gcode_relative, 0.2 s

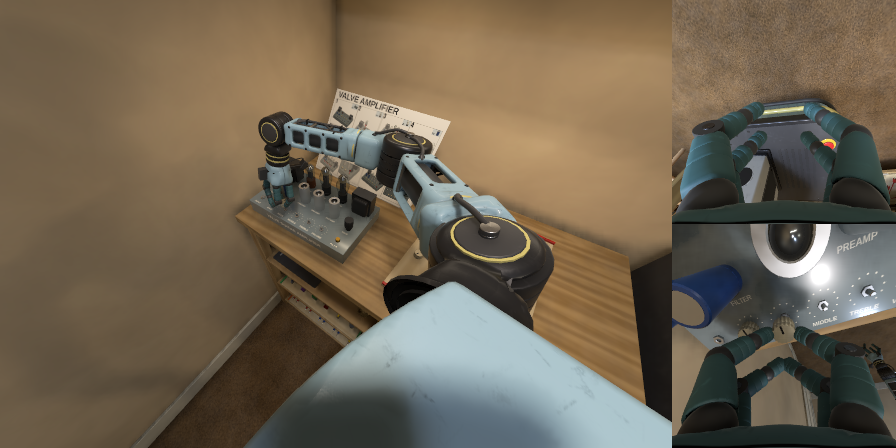R 566 -294 917, 3 21 -98, -98 19 1, 18, tips 18 -17 130, 19 17 130, -19 5 126, -19 -5 126. L 51 316 418, -10 0 -99, 98 -17 -10, 40, tips 19 28 131, 19 -28 131, -19 -28 131, -19 27 131. Base. Head -47 50. Camera 105 -57 1399, 44 -47 -77, -73 -68 0

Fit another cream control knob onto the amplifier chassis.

T1 G91 G1 X-0.2 Y-0.3 Z-4.8 A0.0 B0.1 C0.6 S3.2
T2 G91 G1 X0.0 Y0.0 Z0.0 A0.0 B0.0 C0.0 S40.1
